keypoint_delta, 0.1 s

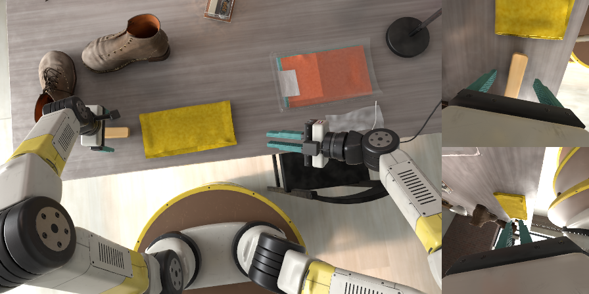R 139 786 113, -81 55 18, 10 44 -89, 18. L -356 918 150, 0 100 0, 1 0 -100, 96. Camera 942, 0 99 11, 100 0 0

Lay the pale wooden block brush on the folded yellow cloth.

R500500500 L500501501500499540501499460
